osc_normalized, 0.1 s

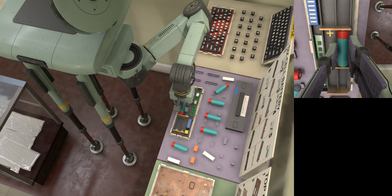R 477 -79 858, 0 -1 -100, -100 0 0, 17. Camera 655 -615 1991, -26 41 -87, 94 32 -12

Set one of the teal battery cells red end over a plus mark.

[0.000, 0.000, -0.002, 0.000, 0.000, 0.000, 0.46]
